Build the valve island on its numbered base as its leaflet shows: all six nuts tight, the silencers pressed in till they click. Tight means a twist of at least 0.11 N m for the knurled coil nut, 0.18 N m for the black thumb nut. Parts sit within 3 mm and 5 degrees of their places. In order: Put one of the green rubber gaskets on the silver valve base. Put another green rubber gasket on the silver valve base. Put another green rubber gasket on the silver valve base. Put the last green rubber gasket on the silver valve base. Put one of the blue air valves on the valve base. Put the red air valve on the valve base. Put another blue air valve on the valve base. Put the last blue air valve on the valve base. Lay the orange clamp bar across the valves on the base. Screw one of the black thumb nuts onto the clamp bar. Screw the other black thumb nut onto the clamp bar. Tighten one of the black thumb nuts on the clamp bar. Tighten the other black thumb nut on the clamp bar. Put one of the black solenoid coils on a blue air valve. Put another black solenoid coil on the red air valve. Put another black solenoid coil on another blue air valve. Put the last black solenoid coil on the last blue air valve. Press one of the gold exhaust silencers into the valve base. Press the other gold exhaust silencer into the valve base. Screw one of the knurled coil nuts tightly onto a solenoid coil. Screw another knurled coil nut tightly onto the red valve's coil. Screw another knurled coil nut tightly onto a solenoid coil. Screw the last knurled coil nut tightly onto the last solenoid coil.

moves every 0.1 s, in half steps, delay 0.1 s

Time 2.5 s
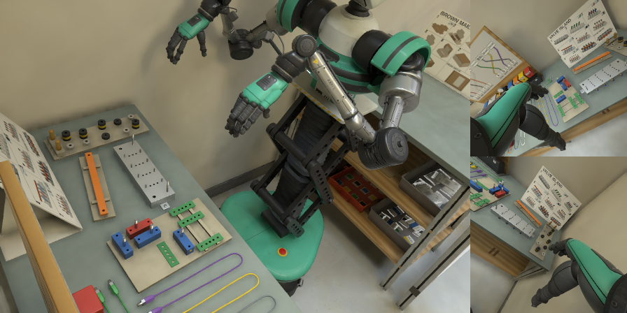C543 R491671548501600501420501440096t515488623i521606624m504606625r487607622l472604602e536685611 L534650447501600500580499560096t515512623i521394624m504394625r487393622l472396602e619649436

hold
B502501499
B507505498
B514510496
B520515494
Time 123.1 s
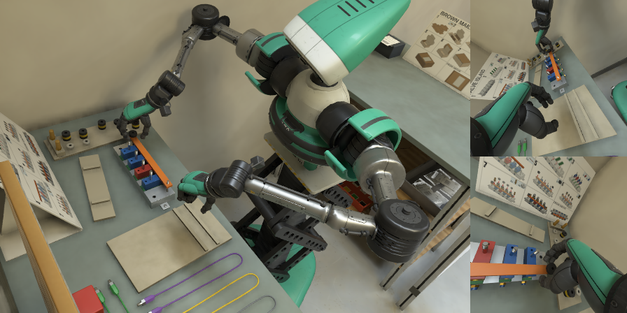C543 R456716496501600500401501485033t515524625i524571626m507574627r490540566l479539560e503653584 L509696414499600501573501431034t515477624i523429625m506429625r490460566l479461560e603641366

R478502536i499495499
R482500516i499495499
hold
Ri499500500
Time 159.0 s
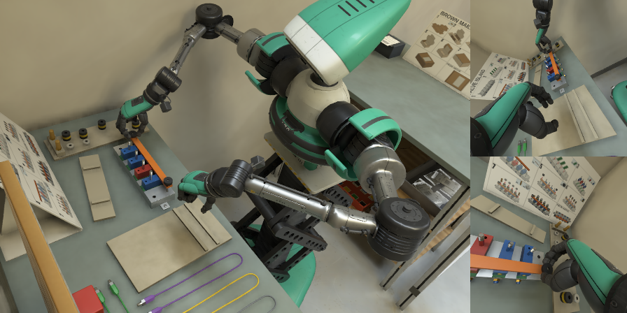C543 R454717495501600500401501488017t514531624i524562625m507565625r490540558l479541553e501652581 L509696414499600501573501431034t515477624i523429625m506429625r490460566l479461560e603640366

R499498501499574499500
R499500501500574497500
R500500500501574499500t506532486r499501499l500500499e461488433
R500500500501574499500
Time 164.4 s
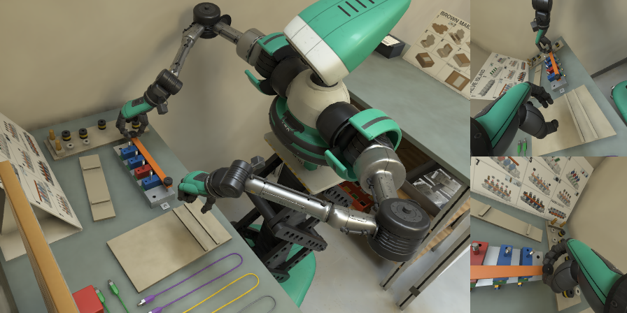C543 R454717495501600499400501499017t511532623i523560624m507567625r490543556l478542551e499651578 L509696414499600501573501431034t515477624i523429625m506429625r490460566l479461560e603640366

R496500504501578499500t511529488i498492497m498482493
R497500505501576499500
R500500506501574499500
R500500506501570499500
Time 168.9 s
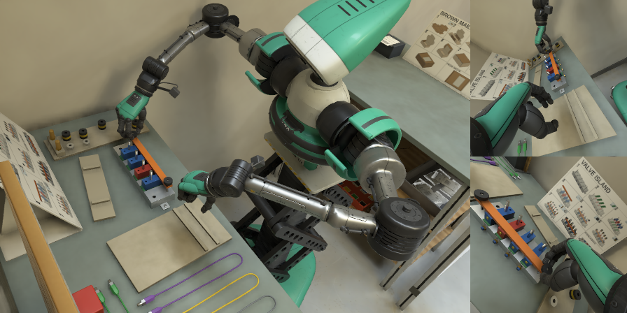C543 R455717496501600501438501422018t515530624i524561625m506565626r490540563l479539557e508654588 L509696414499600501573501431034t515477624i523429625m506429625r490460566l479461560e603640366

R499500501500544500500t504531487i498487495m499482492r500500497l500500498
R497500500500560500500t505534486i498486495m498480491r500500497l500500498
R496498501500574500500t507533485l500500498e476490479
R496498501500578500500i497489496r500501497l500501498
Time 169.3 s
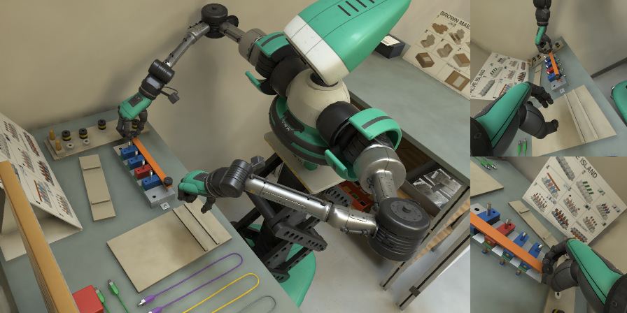C543 R455717495501600501415501447016t510531624i525559624m505565626r490540559l479540554e506654586 L509696414499600501573501431034t515477624i523429625m506429625r490460566l479461560e603640366

R496498501500580500500t512532487l500501498
R496498501500580500500t514530488m501480491
R497498503500582500500t517529488i497491496m501481491r500501499l500501499e455484441
R497498503500582500500t520527490m501482492l500501499
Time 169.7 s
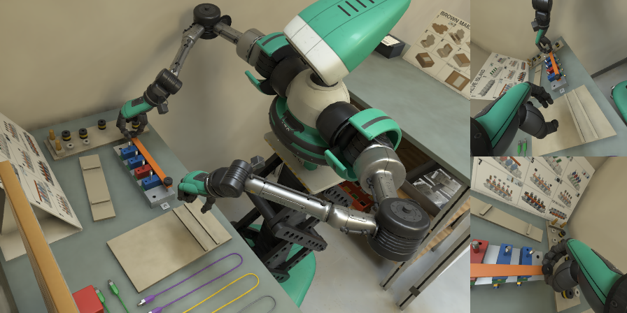C543 R454717495501600499400501505015t504532623i524559624m505565626r490541557l478541552e498652577 L509696414499600501573501431034t515477624i523429625m506429625r490460566l479461560e603640366

R499498501500578500500t520526491i497492497m500483493r499502499
R500498497499572499500t521526491m500486494
R500500497500556497500
R501500499501538499500t520525491
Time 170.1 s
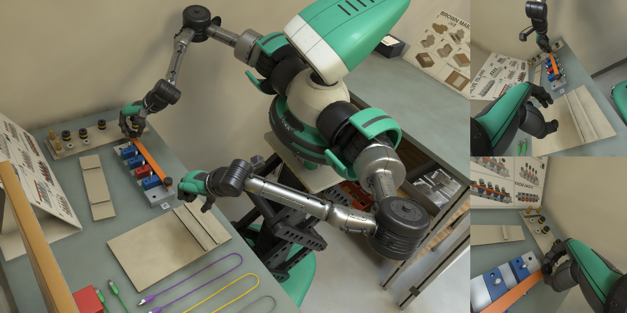C543 R454717496501600499414501551017t507531624i524561625m506564626r490542556l478542551e491651566 L509696414499600501573501431034t515477624i523429625m506429625r490460566l479461560e603640366

R501500499500520500500
Ri497488496
hold
Rt520526490i497486495
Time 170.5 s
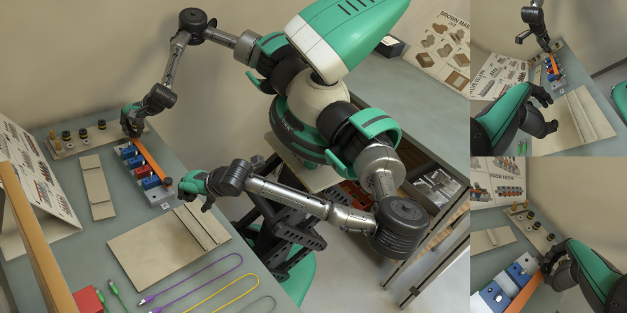C543 R454717496500600500419500558016t508531624i524562625m506563626r490542556l478542551e490651564 L509696415499600501573501431034t515477624i523429625m506429625r490460566l479461560e603640366

Rt513520493i498489496m500489495
R500498494t506507499i499496499m500496499e499492499
Rt500499500i500501500m500501500
R500498494t501499500i500502500
Rt502498500i500502500m500501499
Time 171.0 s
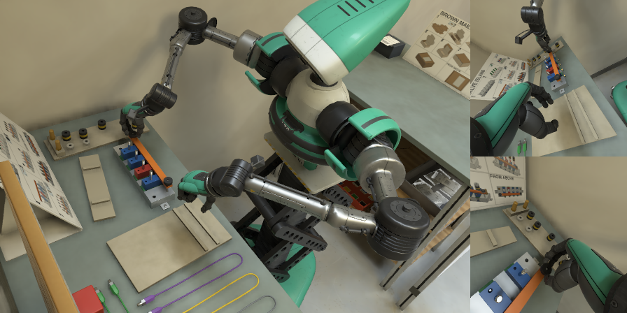C543 R454717496500600500419500559020t505530623i524564625m506566626r490542556l478542551e490650563 L509696414499600501573501431034t515477624i523429625m506429625r490460566l479461560e603640366

Rt502498500i500502500m500501499
Rt503494500i500505500m500504499r500499501l500499501
Rt505493500i500507500m500507499r501497503
Rt506495501i500505500m500507500r500498506l501498505
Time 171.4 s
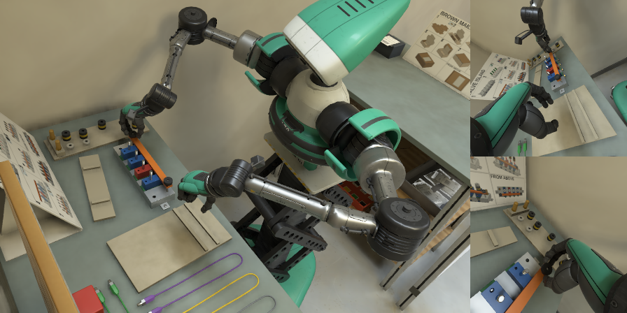C543 R454716495500600499419501559027t508526624i524567625m506569625r490542557l478541551e490650563 L509696414499600501573501431034t515477624i523429625m506429625r490460566l479461560e603640366

Rt505498501m500502500l501499504
R500496500m500498500
R500488500t502501500r500500502l501499503
R500476500r500500502
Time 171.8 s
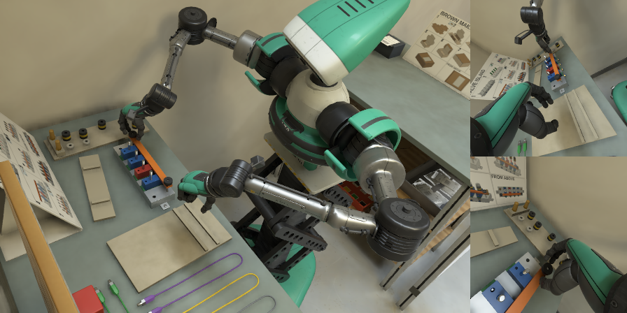C543 R454716495500600499419501558034t514522624i524571625m506571625r490540562l479539556e490650563 L509696414499600501573501431034t515477624i523429625m506429625r490460566l479461560e603640366

R503460497500496500500r500500502l500499503
R506450495500490500500r500500502
R515460484500476500500r500500502
R523478474501462499500
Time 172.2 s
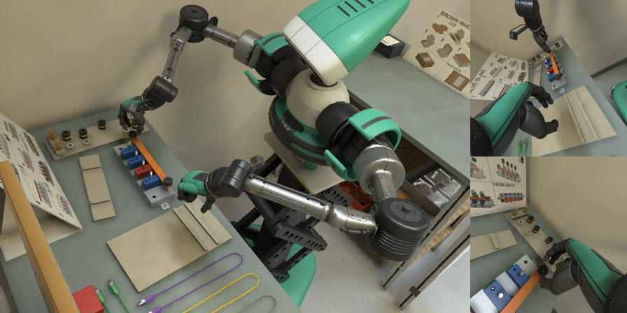C543 R454708494500600499416501555033t515523624i524571625m506571625r490540565l478538559e491648565 L509696414499600501573501431034t515477624i523429625m506429625r490460566l479461560e603640366

R527494465501450499500
R530500462500444500500e508492515
R532502461500444500500e508494517
R532500461500444500500e506500513
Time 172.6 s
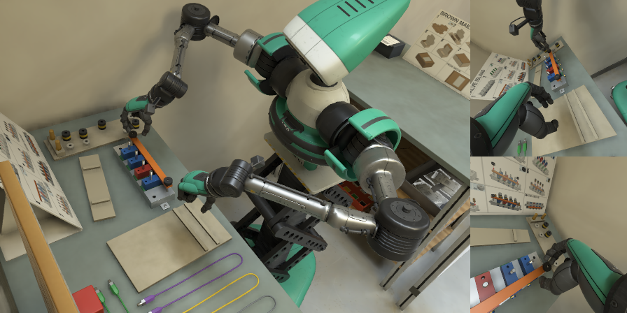C543 R460707487501600500402501522033t515523624i524571625m506571625r490540566l478538559e492646567 L509696414499600501573501431034t515477624i523429625m506429625r490460566l479461560e603640366

R532500461500444500500e506504516
R530500462499444501500e508502515
R530500462499444501500
R532502461500444500500
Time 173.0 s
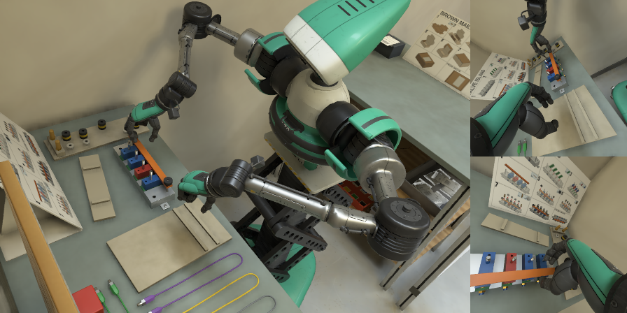C543 R466707479501600500402501483033t515523624i524571625m506571625r490540566l478538559e493647569 L509696414499600501573501431034t515477624i523429625m506429625r490460566l479461560e603640366

R532502461500444500500
R530502462500444500500
R530500462499444499500
R532500461499444499500
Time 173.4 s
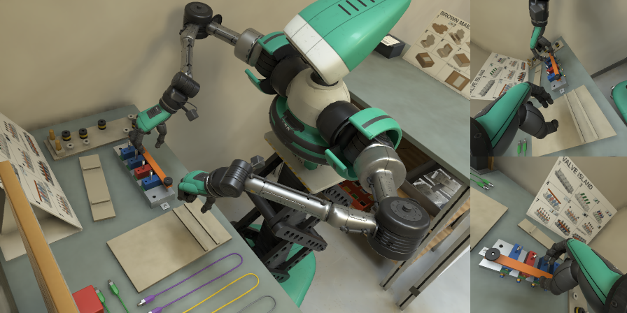C543 R472707471501600501416501446033t515523624i524571625m506571625r490540566l478538559e493648569 L509696414499600501573501431034t515477624i523429625m506429625r490460566l479461560e603640366

R532500461500442500500e496494493
R530502462500442500500e495492491
R529500461500444500500
R532500461499444499500
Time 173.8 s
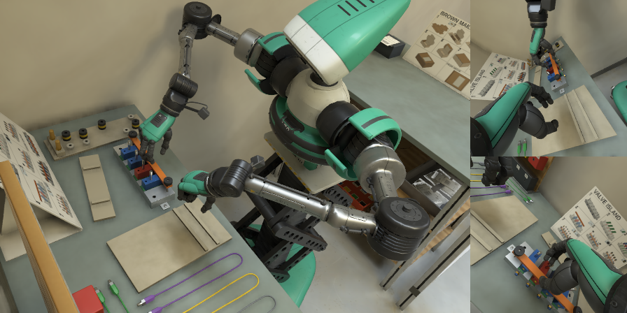C543 R479708463501600502444502417033t515523624i524571625m506571625r490540566l478538559e492647567 L509696414499600501573501431034t515477624i523429625m506429625r490460566l479461560e603640366

R532500461499444499500
R530502462500444500500
R529502463500446500500
R527508465500450500500e486500467
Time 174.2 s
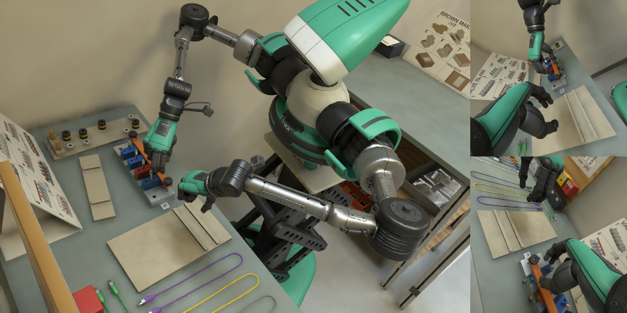C543 R485708454500600502485502401033t515523624i524571625m506571625r490540566l478538559e489647561 L509696414499600501573501431034t515477624i523429625m506429625r490460566l479461560e603640366

R520524474500462500500e489506472
R514540485500478500500e491512475
R506542495499490499500
R503532500
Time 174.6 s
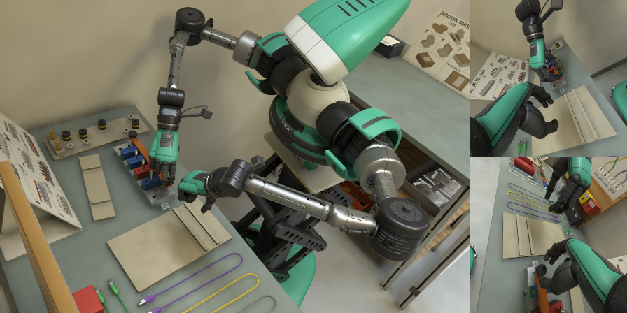C543 R488714450500600502504502400033t515523624i524571625m506571625r490540566l478538559e487649556 L509696414499600501573501431034t515477624i523429625m506429625r490460566l479461560e603640366

R499518501
R500506500
hold
hold
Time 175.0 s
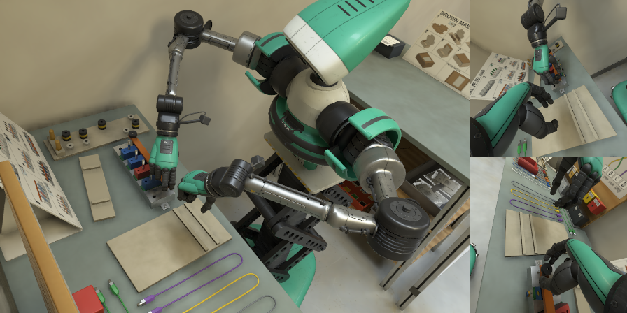C543 R489717450501600501505501400033t515523624i524571625m506571625r490540566l478538559e487650556 L509696414499600501573501431034t515477624i523429625m506429625r490460566l479461560e603640366

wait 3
R499498501500502500500t500505500i500494500m500495500
R497496503499504501500t500511500i500489500m500489500
Rt500504500i499498500m500499500l501501500
R499498501500502500500t501514496i499494498m500494498r500501498l501501499
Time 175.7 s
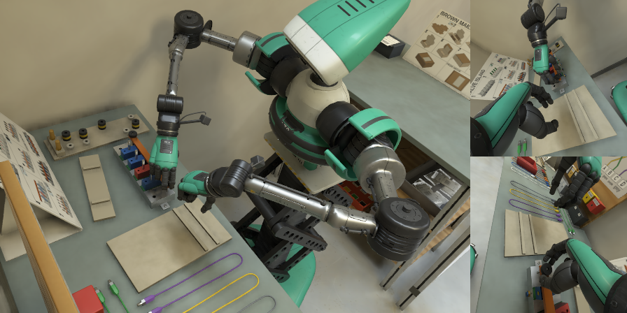C543 R488716450500600501503501400021t515528625i524564626m506565626r490540566l479539559e487650556 L509696414499600501573501431034t515477624i523429625m506429625r490460566l479461560e603640366

R500500500500506500500t503525491i498489496m499489495r500500497l501500497
R500500500500512500500t503527489i498486495m499486494r500500497l501500497
R501498499500518500500t502520493i498490497m500490496r500500497
R500498500500524500500r500500497l500500498
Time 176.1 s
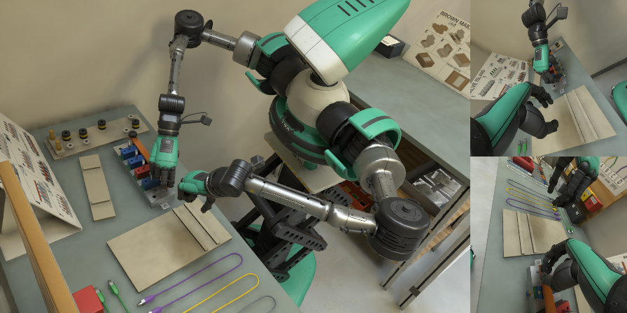C543 R488717450500600501496501400018t514531624i524564625m506565625r490540562l479539556e487650557 L509696414499600501573501431034t515477624i523429625m506429625r490460566l479461560e603640366

R499498499500540500500t504523491i498489496m500489495l500500498
R499498499500558500500t505526489i498488496m499487494r500500497l500500498
R499498499500570500500t507529487i498487495m499485493l500501498e495496483
R497498497499574501500t510529488m499484493r500501497l500501498
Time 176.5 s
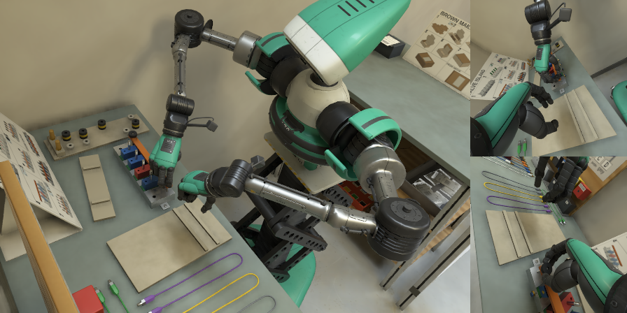C543 R489717450501600501467501406018t509531623i524562624m506566625r490540560l479539554e487650555 L509696414499600501573501431034t515477624i523429625m506429625r490460566l479461560e603640366

R496498498499576501500t513529488l500501498
R496498498500576500500t514529488i497489496r500501498e487502450
R494498500500576500500
R494498500500578500500t513530488r500501499l500501499
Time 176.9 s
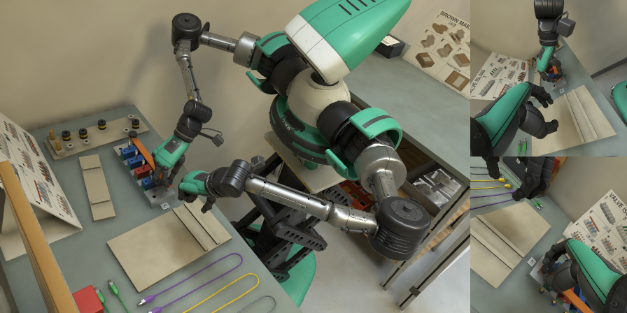C543 R489717450501600500421501439017t510531623i524561624m506565625r490541557l478540552e485650546 L509696414499600501573501431034t515477624i523429625m506429625r490460566l479461560e603640366

R497498500500578500500e493502426
R497500500501576499500t515530487r500501499
R497500500501574499500
R499498501501570499500t518530487r499501499
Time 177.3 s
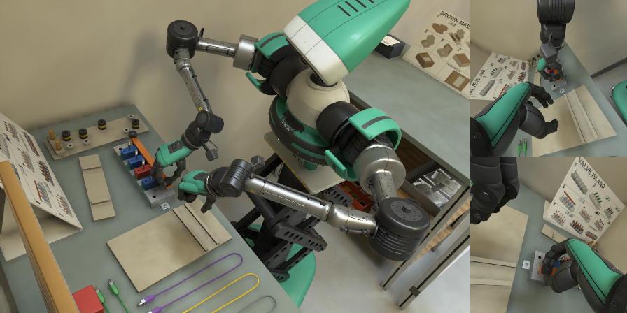C543 R488717449501600499401501486017t507531623i524561624m506565625r490542556l478541551e483652533 L509696414499600501573501431034t515477624i523429625m506429625r490460566l479461560e603640366

R499498501501554499500e504506448
R499500501501536499500t520530487m499484493
R500498503501520501500
Rt521531486
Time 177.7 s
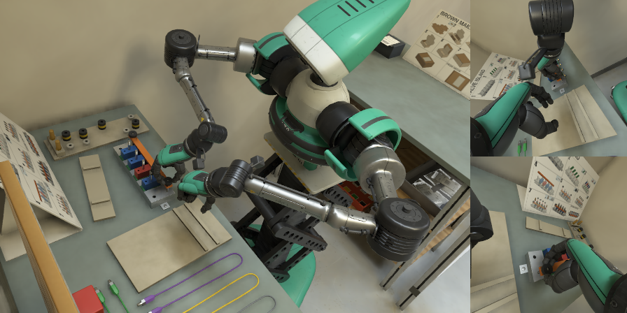C543 R488717449500600499401501513017t508531623i524561624m507565625r490543556l478541551e484653525 L509696414499600501573501431034t515477624i523429625m506429625r490460566l479461560e603640366

hold
hold
Rt511516495i498494498m499491496
Rt499500500i500499500m500499500
R499496501t500499500i500501500m500501500
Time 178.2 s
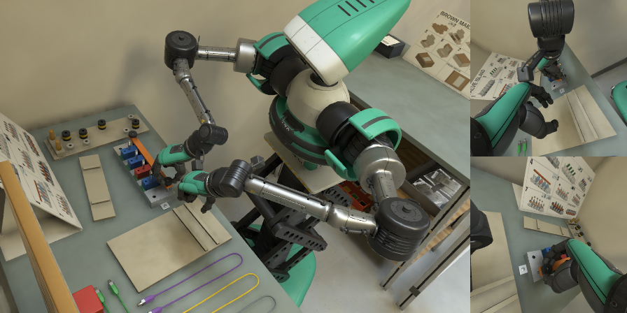C543 R488717449500600499401500513018t508530623i524561624m507566625r490543556l478541551e484653525 L509696414499600501573501431034t515477624i523429625m506429625r490460566l479461560e603640366

Rt500499500i500502500m500501500
R501498501t502499500i500503500m500502500
R501500501500498500500t501498500i500503500m500503500
R501500501501482499500t501497500i500503500
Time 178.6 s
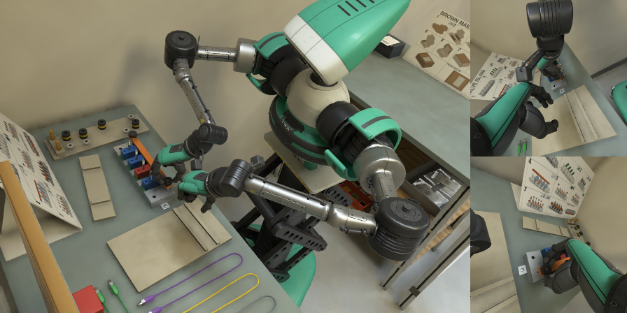C543 R488716450500600500401500513025t508527623i524565624m507569625r490543556l478541551e484653525 L509696414499600501573501431034t515477624i523429625m506429625r490460566l479461560e603640366

R501500501501460499500m500500499
R501500501500432500500t503497500m500499500r500498503l500499501
R500500503500412500500t505498501i500502501r500498506l501498505e500484584
R500500503500404500500t505499501m500500501r500499504l500499504
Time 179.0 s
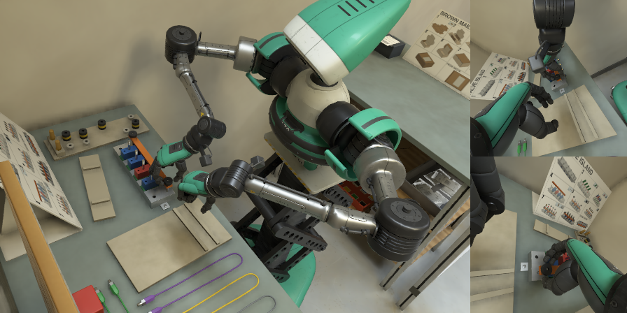C543 R488717450501600501404501472028t510524623i524567625m507569625r490541558l478540552e483651536 L509696414499600501573501431034t515477624i523429625m506429625r490460566l479461560e603640366

R501498501500400500500t504500501r500501505l500499503
R503500503500400500500i499501500r500500505l500500502e514496584
R501500504500400500500t502500500
R500500503499406499500l501500502
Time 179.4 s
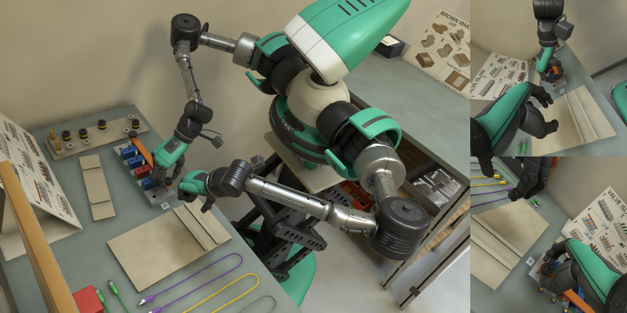C543 R488717450500600502452502413030t515524624i523569625m507569626r490541565l478540556e486650552 L509696414499600501573501431034t515477624i523429625m506429625r490460566l479461560e603640366

R501500501499410499500e510484532
R500498500497424500500r500500501l501500502
R499496499497438500500
R500500500499462499500l500500502
